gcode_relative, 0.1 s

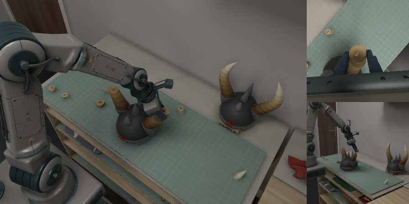R 483 -149 240, 31 -31 -90, -71 -71 0, 37. Base. Camera 9 -441 1042, 49 34 -80, 59 -80 2

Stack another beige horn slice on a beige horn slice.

G91 G1 X-0.9 Y1.6 Z-1.1 A0.6 B-0.8 C0.0 S27.1
